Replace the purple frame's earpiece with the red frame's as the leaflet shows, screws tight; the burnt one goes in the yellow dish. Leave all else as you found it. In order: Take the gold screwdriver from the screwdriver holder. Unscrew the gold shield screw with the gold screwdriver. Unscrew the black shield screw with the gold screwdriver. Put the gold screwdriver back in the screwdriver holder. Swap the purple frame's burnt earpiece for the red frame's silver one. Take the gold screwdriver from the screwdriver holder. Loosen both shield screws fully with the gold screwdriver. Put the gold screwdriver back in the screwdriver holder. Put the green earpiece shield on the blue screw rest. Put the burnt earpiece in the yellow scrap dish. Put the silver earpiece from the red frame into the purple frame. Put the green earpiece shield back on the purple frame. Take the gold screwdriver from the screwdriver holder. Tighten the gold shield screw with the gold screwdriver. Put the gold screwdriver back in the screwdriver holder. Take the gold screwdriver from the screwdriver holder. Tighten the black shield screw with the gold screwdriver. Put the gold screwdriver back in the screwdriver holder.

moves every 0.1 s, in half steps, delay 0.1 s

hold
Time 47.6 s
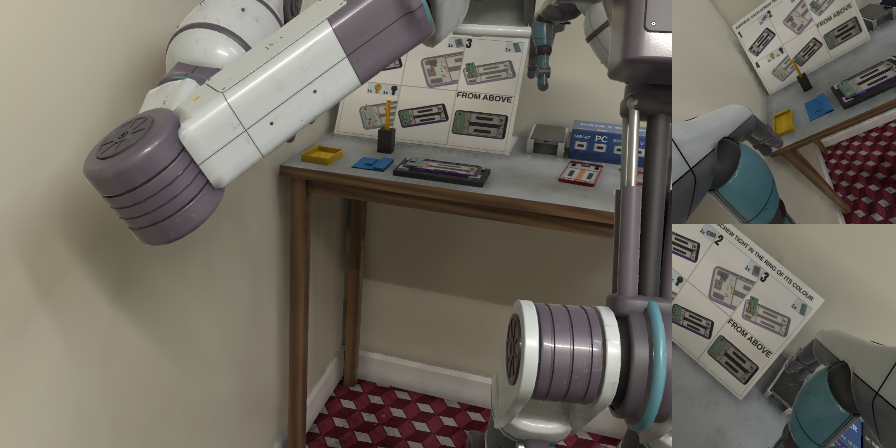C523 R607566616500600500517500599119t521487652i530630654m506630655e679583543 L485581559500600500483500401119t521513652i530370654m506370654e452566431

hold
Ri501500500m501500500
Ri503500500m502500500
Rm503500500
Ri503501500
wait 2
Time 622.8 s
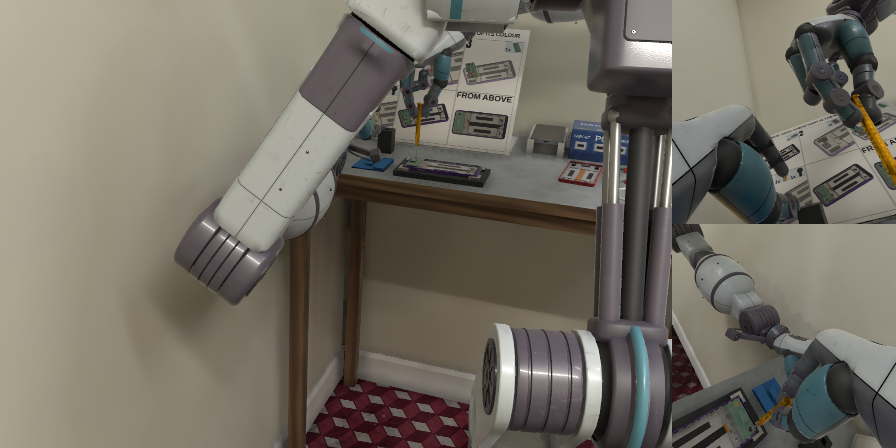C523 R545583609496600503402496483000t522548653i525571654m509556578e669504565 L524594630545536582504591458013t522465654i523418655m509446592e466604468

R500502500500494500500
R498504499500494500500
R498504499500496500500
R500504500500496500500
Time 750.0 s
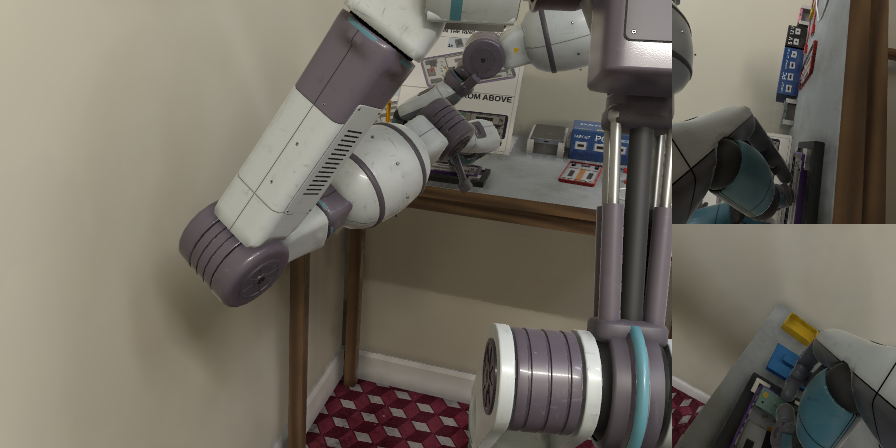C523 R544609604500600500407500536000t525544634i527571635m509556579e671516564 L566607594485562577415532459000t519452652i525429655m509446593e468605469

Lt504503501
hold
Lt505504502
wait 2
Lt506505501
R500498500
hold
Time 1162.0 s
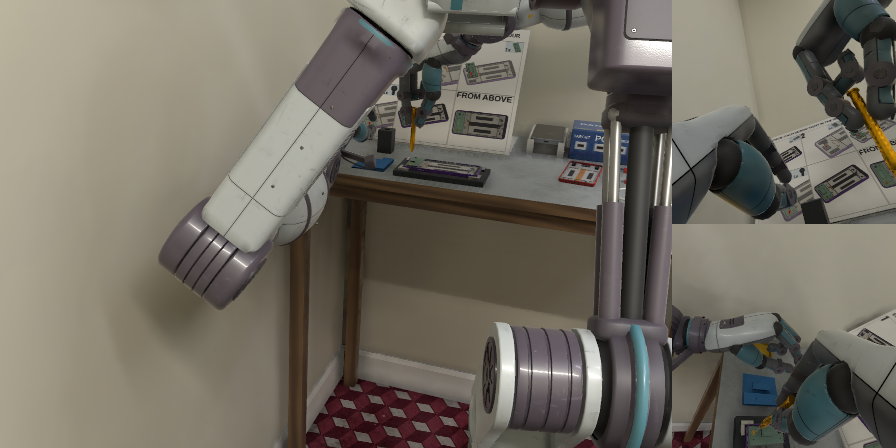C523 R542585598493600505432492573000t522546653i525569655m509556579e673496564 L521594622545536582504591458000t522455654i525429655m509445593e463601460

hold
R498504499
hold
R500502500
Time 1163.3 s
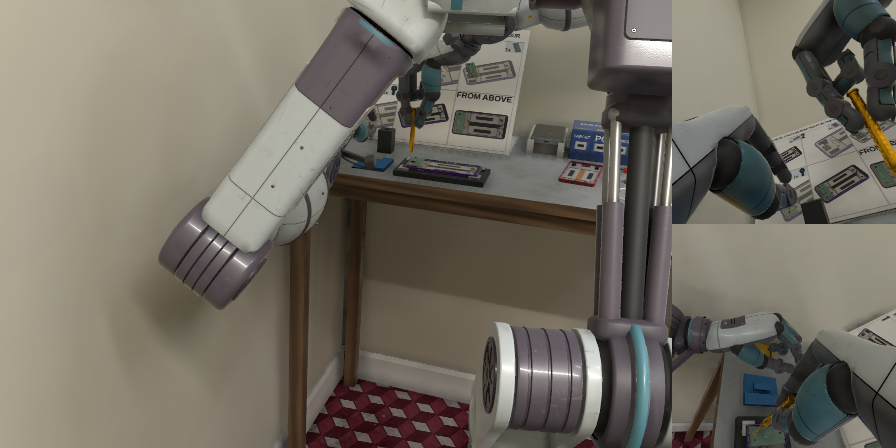C523 R542585598493600505432492573000t522546653i525569655m509556579e673496564 L521594622545536582504591458000t522455654i525429655m509445593e463601460

hold
R500502500500506500500
R500504500500510500500
R498504499500514500500
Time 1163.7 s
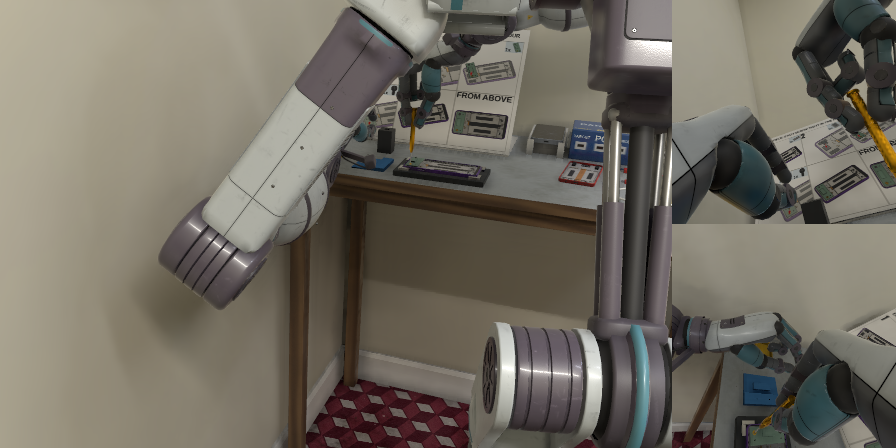C523 R542585597493600505433492574000t521546653i525569655m509556579e673497564 L521594622545536582504591458000t522455654i525429655m509445593e463601460

R498504499500518500500
R500504500500522500500
R500504500500524500500
R500504500500526500500
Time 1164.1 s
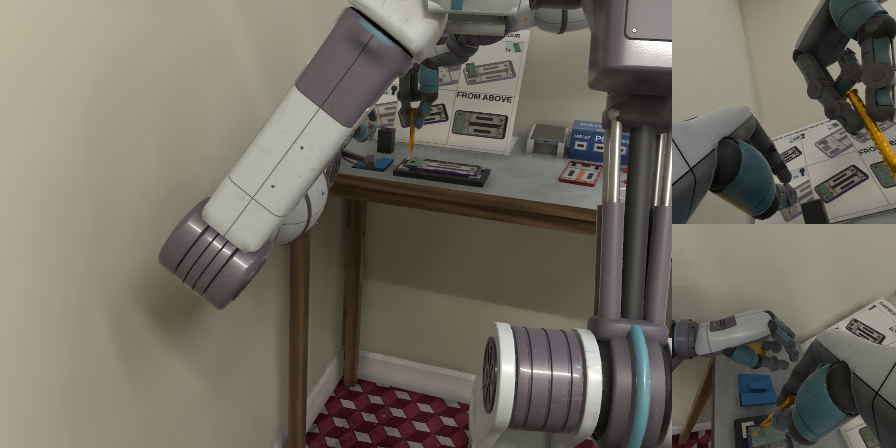C523 R541585597493600506443492582000t521546653i525569655m509556579e671500564 L521594622545536582504591458000t522455654i525429655m509445593e463601460

R500504500501526498500e477506508
R500504500501526498500
R500504500501526498500
R500502500501526498500
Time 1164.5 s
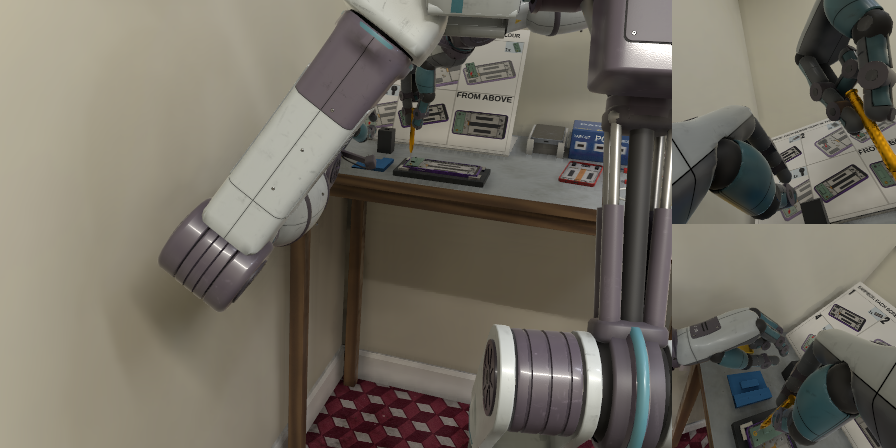C523 R542585597494600507460491591000t521546653i525569655m509556579e667502566 L521595622545536582504591458000t522455654i525429655m509445593e463602460

R500504500500526500500
R500504500500526500500
R500502500500526497500 L500500500
R497504500500526497500
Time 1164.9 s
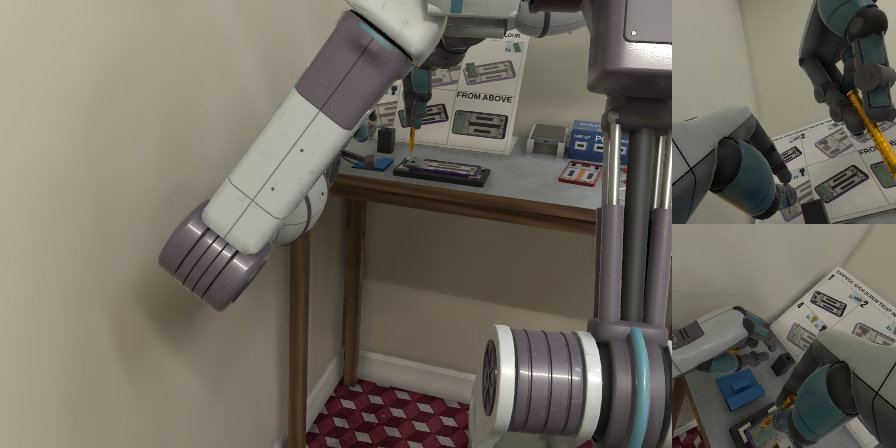C523 R542585597496600508480492598000t521546653i525569655m509556579e661504567 L521594622545536582504591458000t522455654i525429655m509445593e463602460

R497504500501526498500
R500504500501526498500
R500504500501524498500
R498504499500524500500
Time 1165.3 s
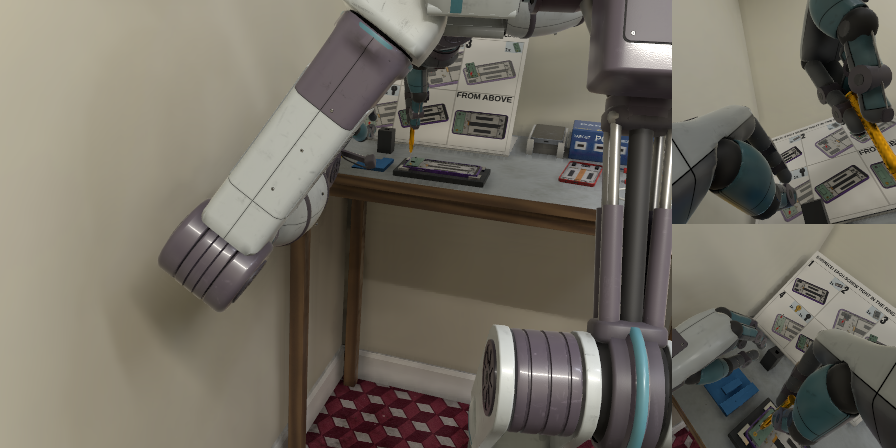C523 R541585597498600508497492600000t521546653i525569655m509556579e656505568 L521594622545536582504591458000t522455654i525429655m509445593e463602460

R498504499498526499500
R498504499500526497500
R500502500501526498500
R500502500501526498500
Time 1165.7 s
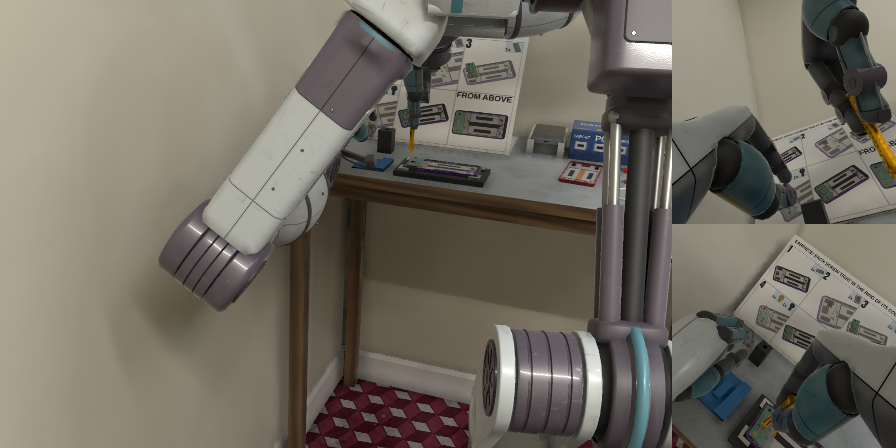C523 R541585597499600508515492599000t521546653i525569655m509556579e650507569 L521594622545536582504591458000t522455654i525429655m509445593e463602460

R500502500500526500500
R498502499498526499500e474534499
R500504500500526497500e476556496
R500504500501526498500e477562494
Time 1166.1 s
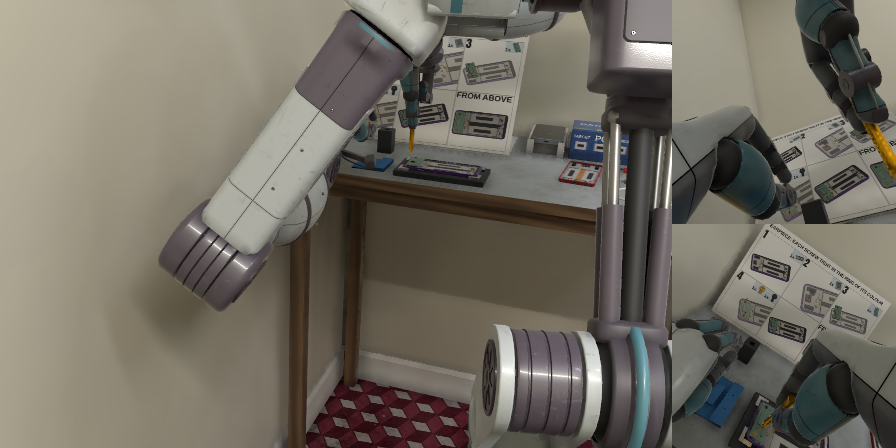C523 R541585597501600508534492594000t521546653i525569655m509556579e645511569 L521594622545536582504591458000t522455654i525429655m509445593e463601460

R500504500501526498500
R498502499501524498500
R497502500501524498500
R499504502498526499500e472522498
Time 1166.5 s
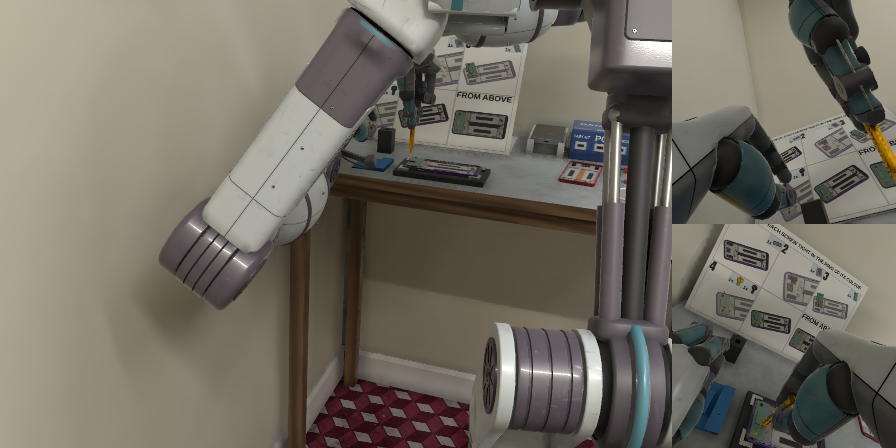C523 R541585597503600508551492586000t521546653i525569655m509556579e640520568 L521594622545536582504591458000t522455654i525429655m509445593e463601460

R500502500498526499500
R500502500501526498500
R499502502501526498500e470484501
R500502500500524500500e469462505
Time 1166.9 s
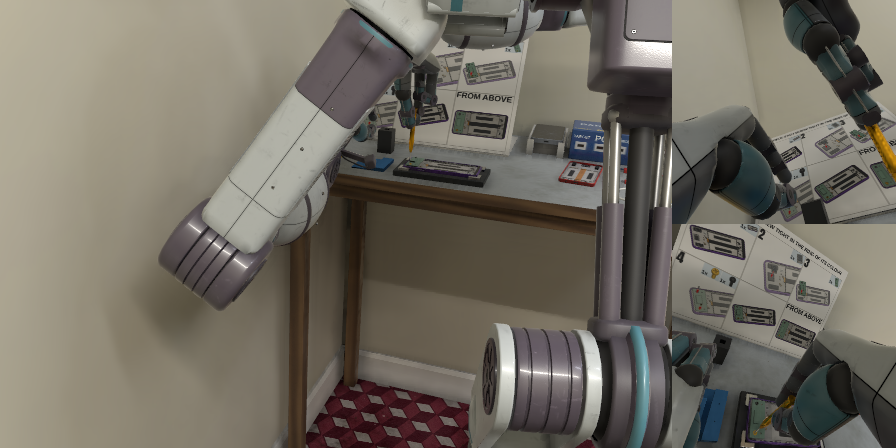C523 R541585597504600507566492574000t521546653i525569655m509556579e634524568 L521594622545536582504591458000t522455654i525429655m509445593e463601460

R500504500500524500500e472458505
R500502500498524499500e472466502
R500502500498520499500e473472501
R499502502498516499500e480480501
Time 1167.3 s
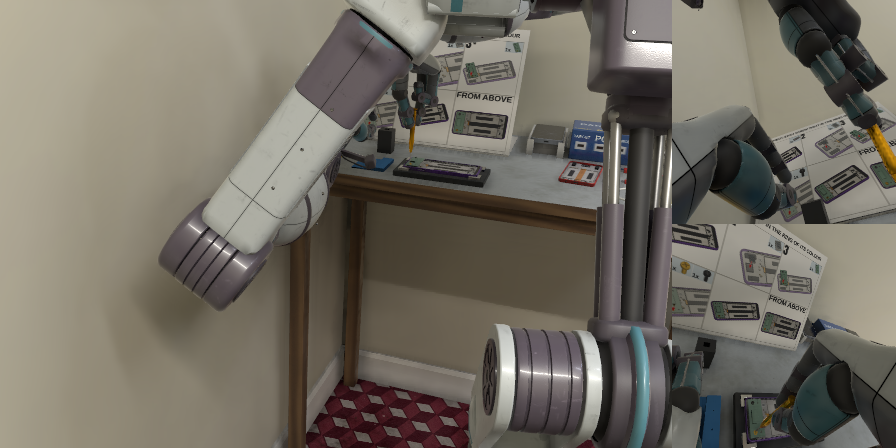C523 R541585597505600507579492561000t521546653i525569655m509556579e628516569 L521594622545536582504591458000t522455654i525429655m509445593e463601460

R500502500500512500500
Re493494500
R500502500
hold
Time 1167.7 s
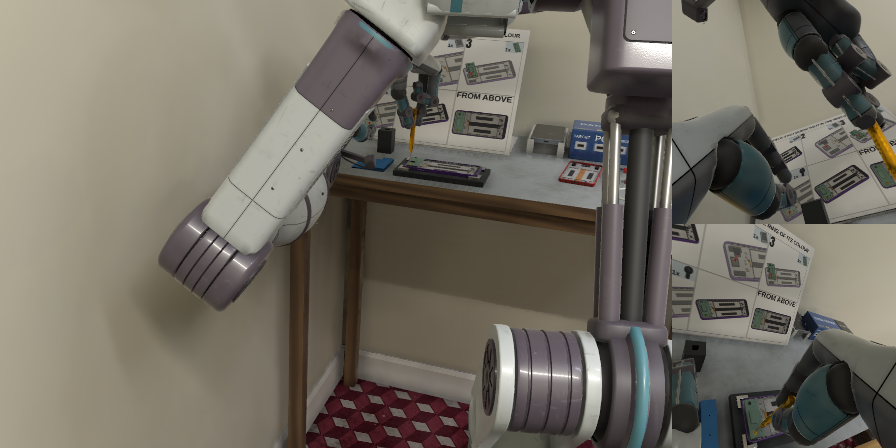C523 R541585597506600506584492554000t521546653i525569655m509556579e626513569 L521594622545536582504591458000t522455654i525429655m509445593e463601460

R500502500498500499500
hold
hold
R499502502500504500500e494494501
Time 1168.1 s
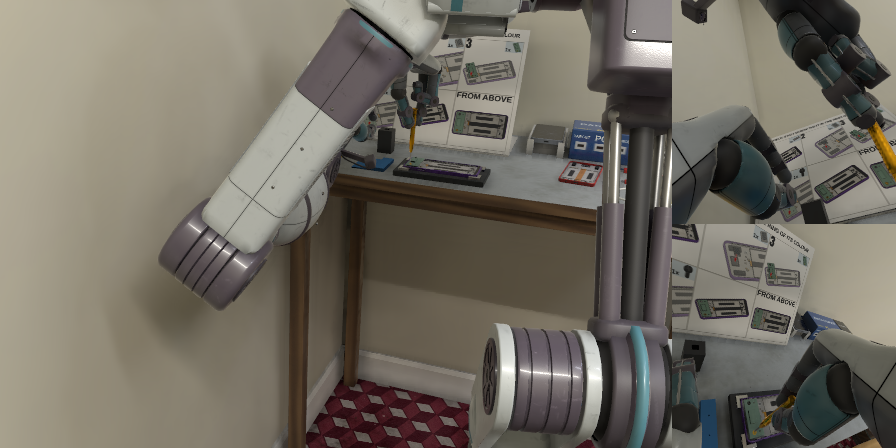C523 R541585597506600506584492554000t521546653i525569655m509556579e625513569 L521594622545536582504591458000t522455654i525429655m509445593e463601460

R499500502500508500500e488486499
R499500502498514499500e484484499
R500500500498518499500e481482499
R500502500500520500500e481484499
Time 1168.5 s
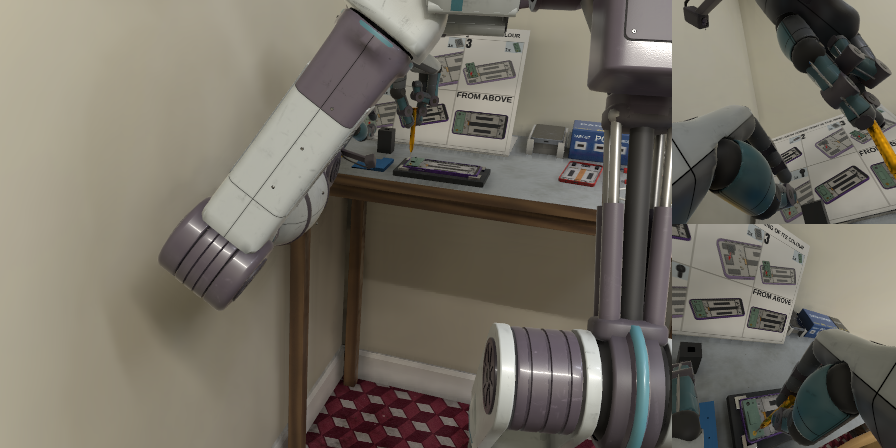C523 R541585597507600505587491549000t521546653i525569655m509556579e623510569 L521594622545536582504591458000t522455654i525429655m509445593e463601460

R502500501500522500500e480482498
R502500501500524500500e478484497
R500502500500524500500e478486497
R499502502500524500500e478488497
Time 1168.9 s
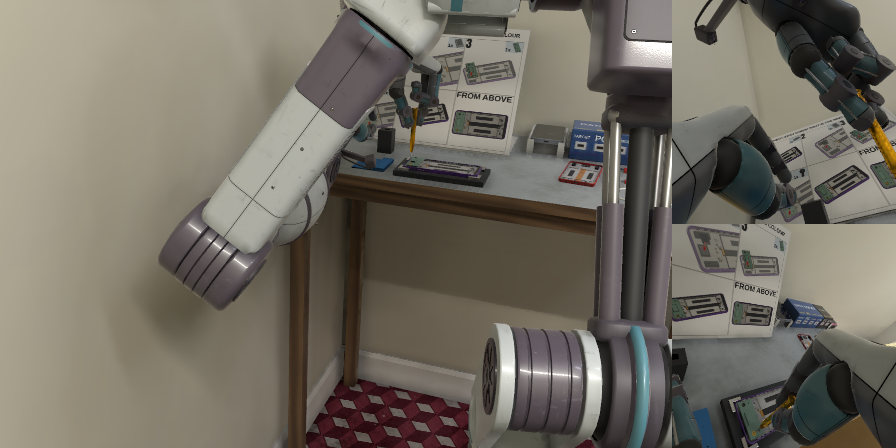C523 R542585597508600504594491534000t521546653i525569655m509556579e619507568 L521594622545536582504591458000t522455654i525429655m509445593e463601460

R499502502498524499500e480490498
R502504501498524499500e481492496
R502504501500524500500e483494496
R499504502500524500500e483494496
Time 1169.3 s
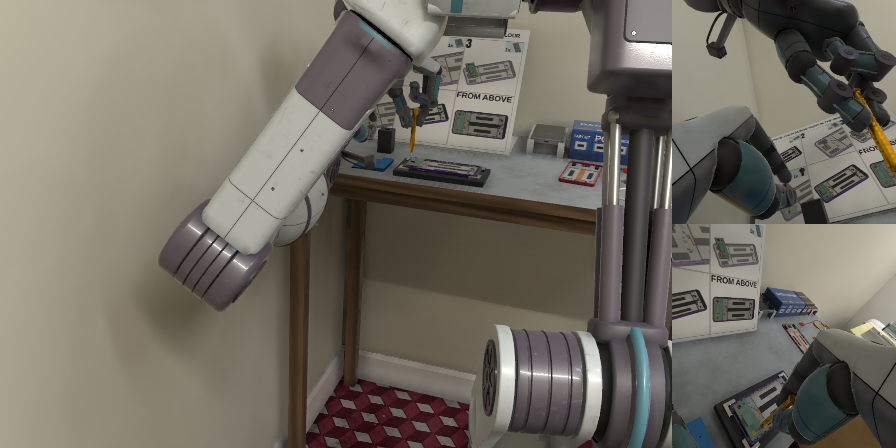C523 R542586597509600502598491516000t521546653i525569655m509556579e615504568 L521594622545536582504591458000t522455654i525429655m509446593e463601460

R500504500498524499500e484498499
R500502500498524499500e487496498
R500502500500524500500e488496496
R499504502500524500500e488498496
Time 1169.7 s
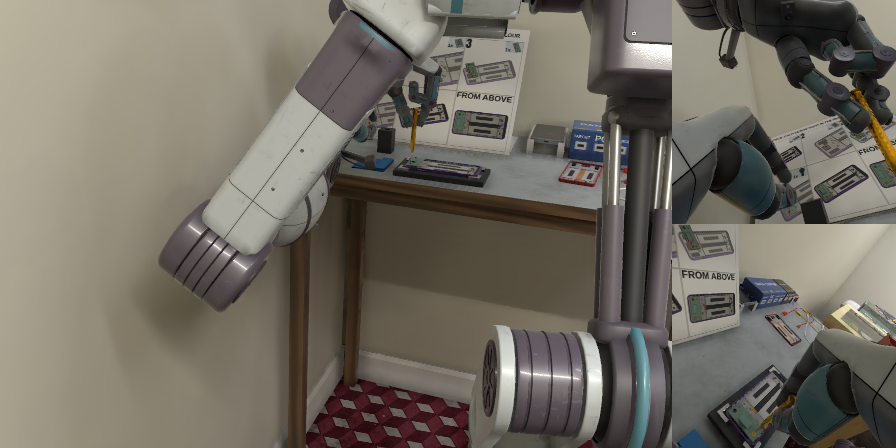C523 R542586597509600501600491498000t521546653i525569655m509556579e611503567 L521594622545536582504591458000t522455654i525429655m509445593e463602460

R500504500499524502500e490500498
R500502500497524500500
R500502503500524500500e490500498
R499504502500522500500
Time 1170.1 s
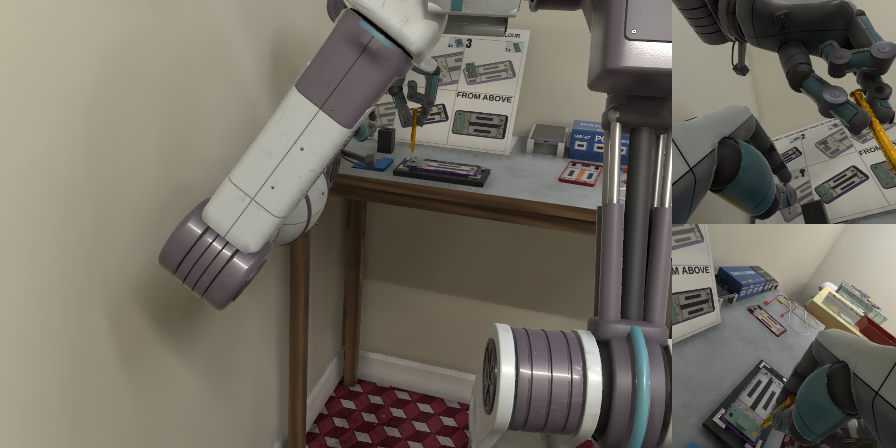C523 R542585597509600499598491480000t521546653i525569655m509556579e609503566 L521594622545536582504591458000t522455654i525429655m509445593e463601460

R500498500500520500500
R501500498498516499500e496500499
R500500500500510500500
hold
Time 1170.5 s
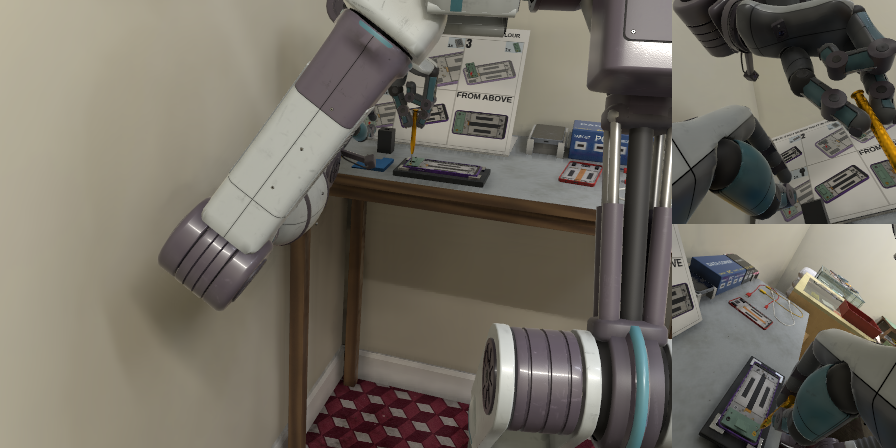C523 R542586597509600497593491465000t521546653i525569655m509556579e608503566 L521594622545536582504591458000t522455654i525429655m509445593e463601460

hold
hold
R500496500
R500492500
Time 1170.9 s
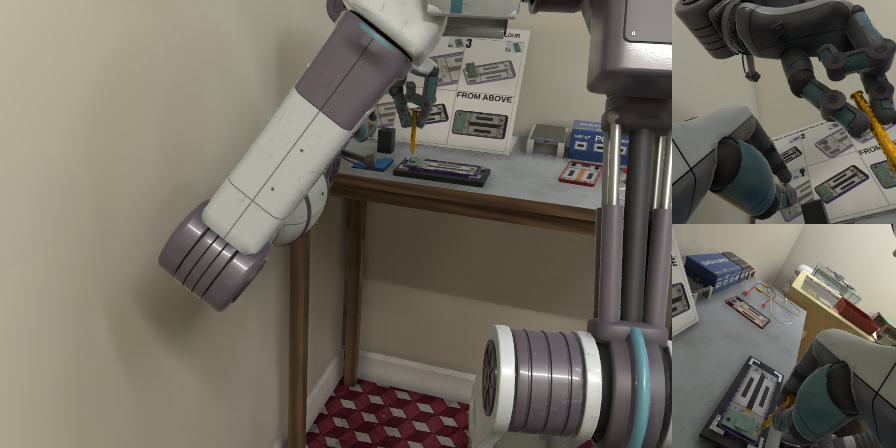C523 R542586597509600497593491464000t521546653i525569655m509556579e608503566 L521594622545536582504591458000t522455654i525429655m509445593e463602460

R499492502
R499496502
hold
R497502500
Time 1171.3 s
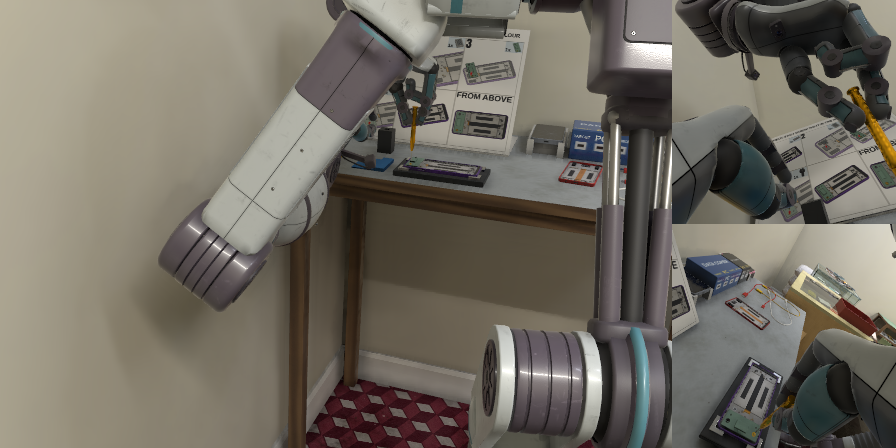C523 R541585597509600497593491464000t521546653i525569655m509556579e608502566 L521594622545536582504591458000t522455654i525429655m509445593e463602460

hold
R500502500
hold
hold
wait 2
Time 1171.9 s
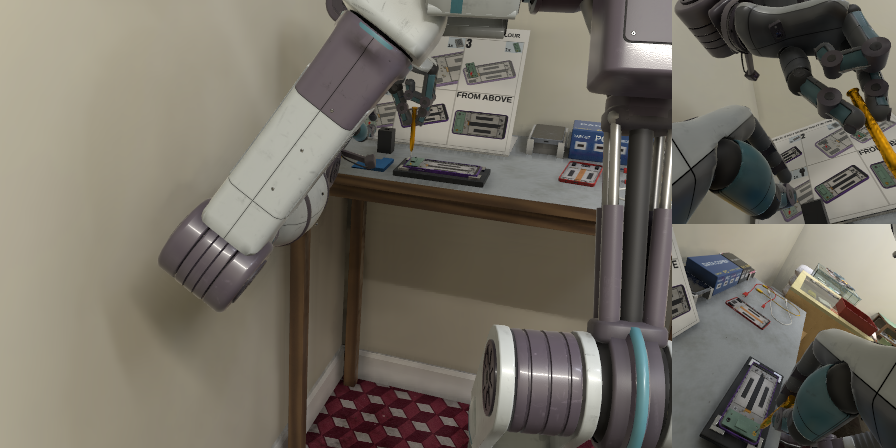C523 R541585597509600497593491464000t521546653i525569655m509556579e607503566 L521594622545536582504591458000t522455654i525429655m509445593e463602460

R501502498
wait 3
R500502500
Rt505518494
R500504500
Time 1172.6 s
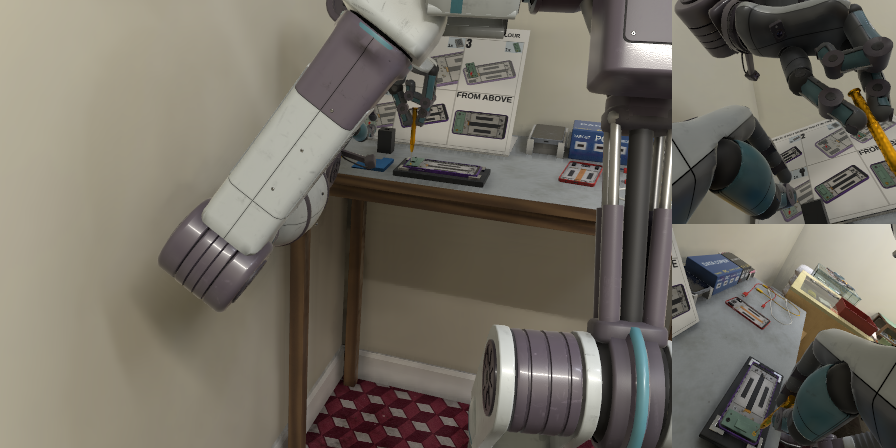C523 R541585597509600498593491464000t521546653i525569655m509556579e608503566 L521594622545536582504591458000t522455654i525429655m509445593e463602460

R500504500
R500504500
R500506500
hold
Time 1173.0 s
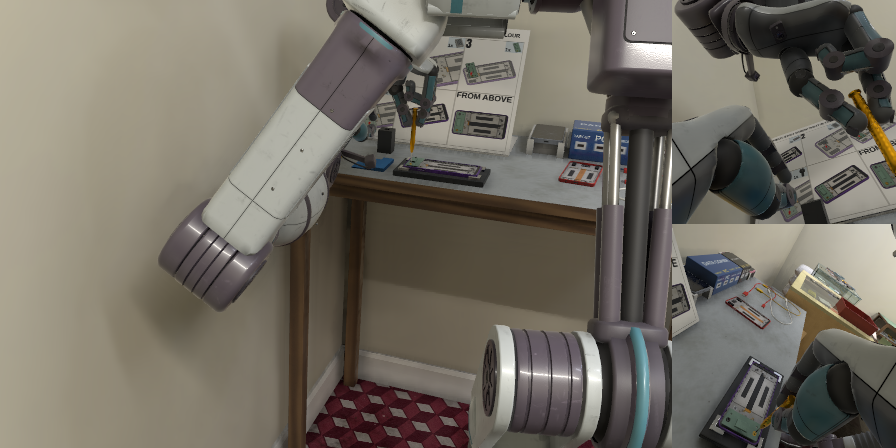C523 R541585597509600498593491464000t522546653i525569655m509556579e607503566 L521594622545536582504591458000t522455654i525429655m509445593e463602460

hold
R499504502500506500500
R499504502500510500500
R500504500500514500500
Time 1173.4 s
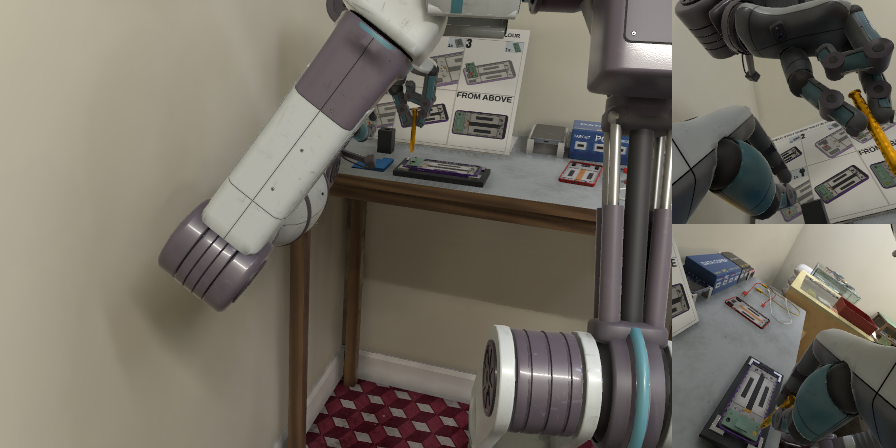C523 R541585597508600498592491462000t522546653i525569655m509556579e607503566 L521594622545536582504591458000t522455654i525429655m509445593e463602460

R500504500500518500500e497502498
R500504503500520500500
R500504503500522500500
R502506501500524500500
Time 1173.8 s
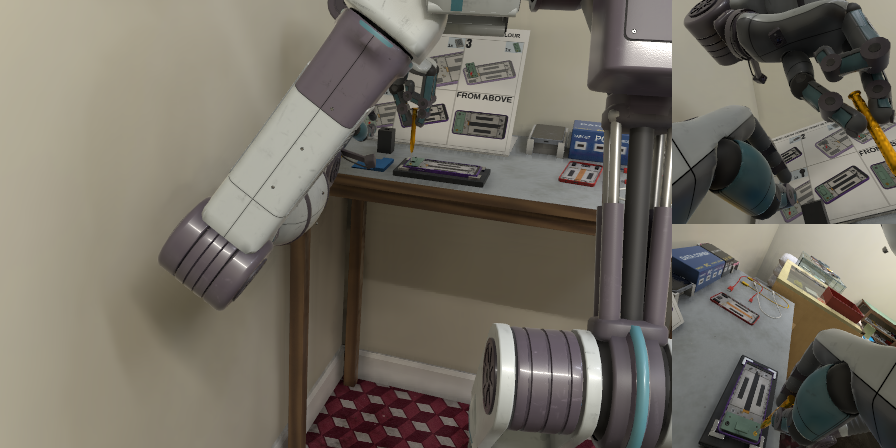C523 R541585597508600497587491451000t522546653i525569655m509556579e607504566 L521594622545536582504591458000t522455654i525429655m509445593e463601460

R500506500500524500500
R500504500500524500500
R500504500499526502500
R502504501499526502500
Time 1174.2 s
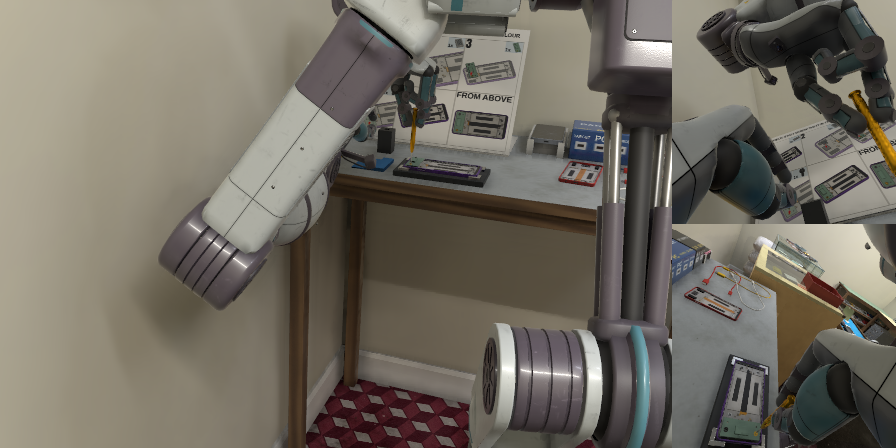C523 R541586597508600496577491437000t522546653i525569655m509556579e608506566 L521594622545536582504591458000t522455654i525429655m509445593e463601460

R500504503498524499500
R502504501498524499500
R500504500500524500500e513520502
R502504501500524500500e518528503
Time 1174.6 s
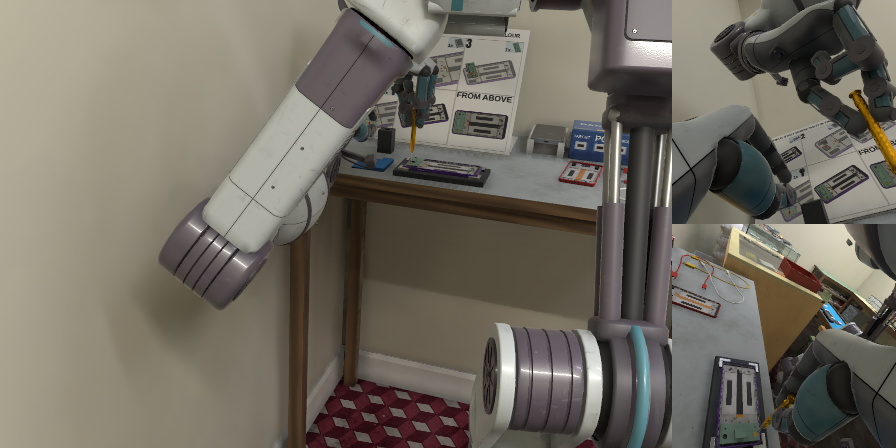C523 R541586597507600494564491424000t522546653i525569655m509556579e609509566 L521594622545536582504591458000t522455654i525429655m509445593e463601460

R502504501500524500500
R500504500499524502500
R500504500499524502500e518518503
R500504500500526500500
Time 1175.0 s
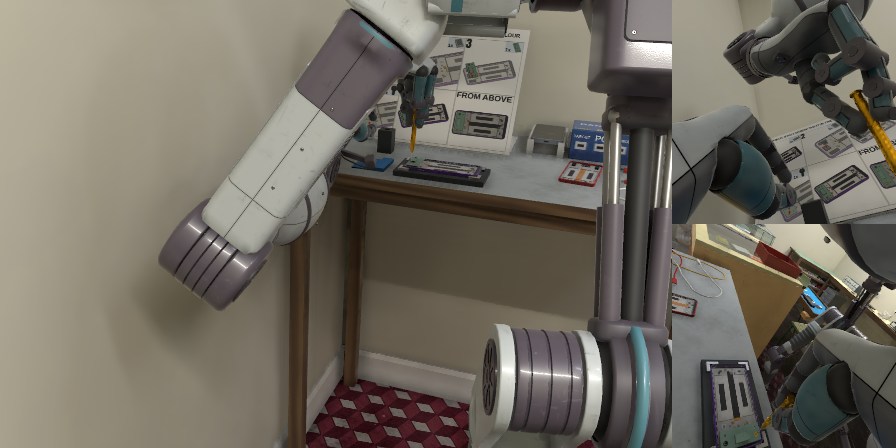C523 R542586597506600493550491414000t522546653i525569655m509556579e612512567 L521594622545536582504591458000t522455654i525429655m509445593e463601460

R502504501500526500500
R502504501500524500500
R500504500499524502500
R500504500499524502500
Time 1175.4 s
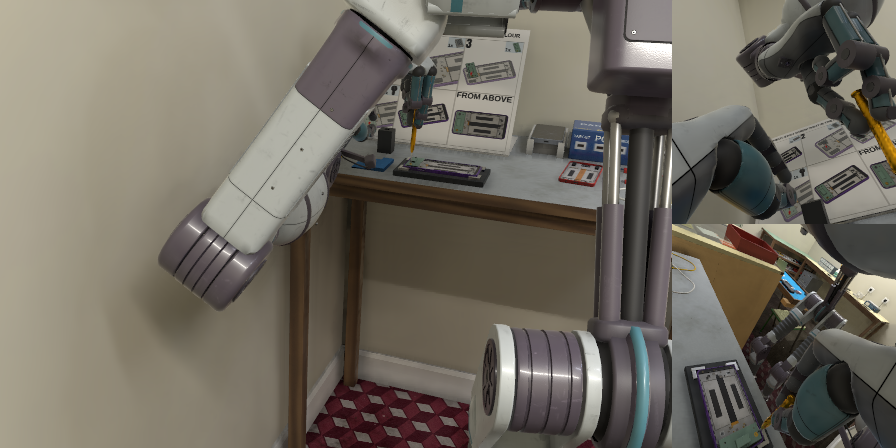C523 R542586597504600492531491405000t522546653i525569655m509556579e617515567 L521594622545536582504591458000t522455654i525429655m509445593e463601460

R502504501500524500500
R500504500500524500500
R500504500499526502500
R500504500499526502500
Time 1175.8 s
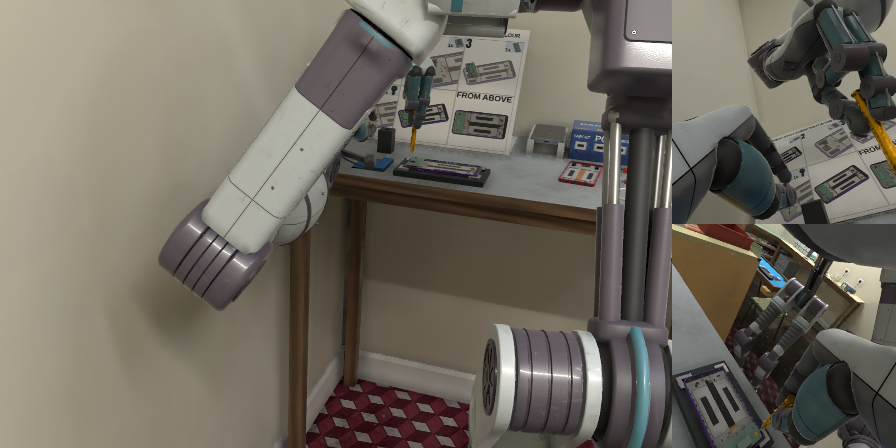C523 R542586597503600492516491402000t522546653i525569655m509556579e621516568 L521594622545536582504591458000t522455654i525429655m509445593e463601460

R502504501500524500500
R502504501500522500500
R499504502499520502500
R499504502499516502500
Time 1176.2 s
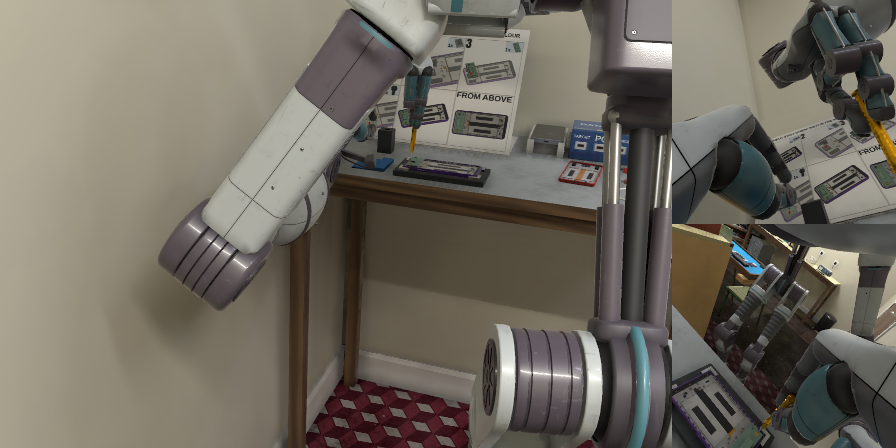C523 R542586597502600491498491400000t522546653i525569655m509556579e626517568 L521594622545536582504591458000t522455654i525429655m509445593e463601460

R499504502500512500500
hold
hold
hold
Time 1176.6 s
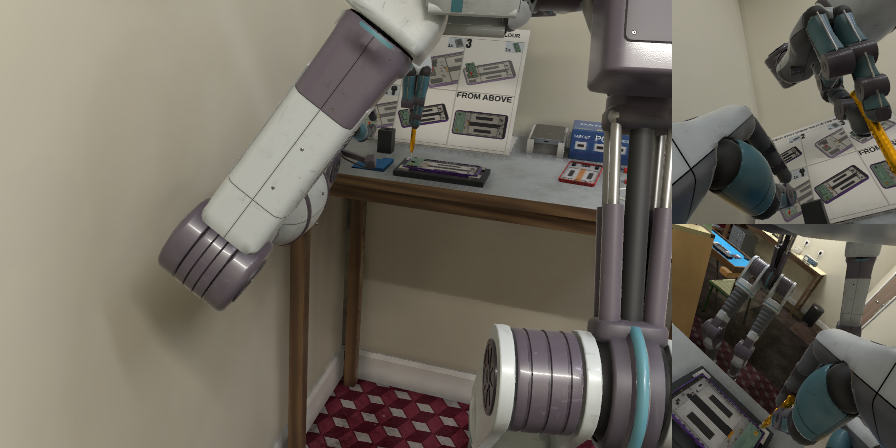C523 R541586597501600491489491401000t522546653i525569655m509556579e629518569 L521594622545536582504591458000t522455654i525429655m509445593e463601460

R500504500499504502500
R501504498500508500500
R503504500500514500500
R502504501500518500500
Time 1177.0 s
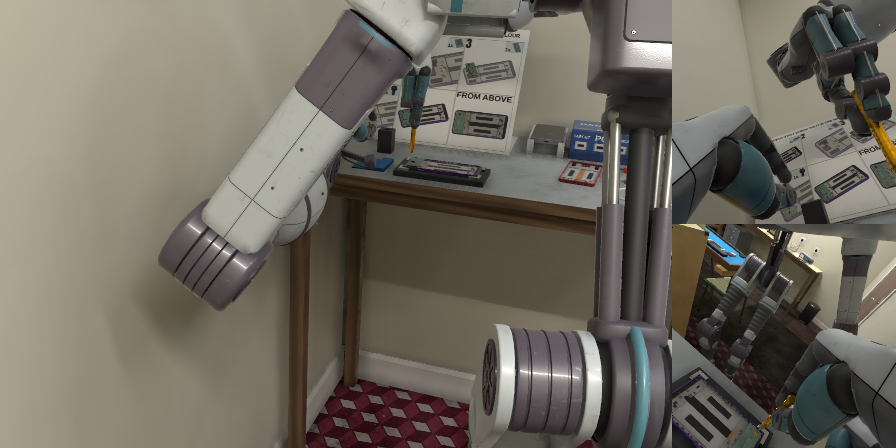C523 R541586597500600491485491401000t522546653i525569655m509556579e630518569 L521594622545536582504591458000t522455654i525429655m509445593e463601460

R503504502500522500500
R500504500499524502500
R502504501499524502500
R502504501500526500500
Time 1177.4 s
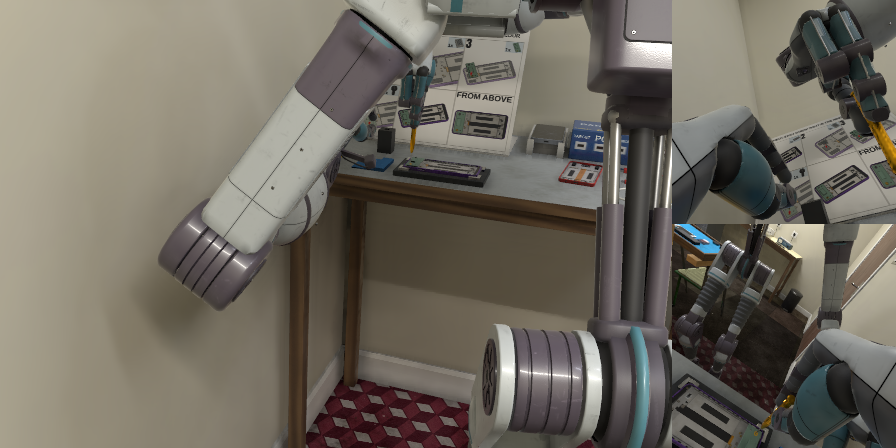C523 R541586597499600491470491405000t522546653i525569655m509556579e635519569 L521594622545536582504591458000t522455654i525429655m509445593e463601460

R500504500500526500500
R502504501499524502500t503518494
R503504500499524502500
R503504500500526500500
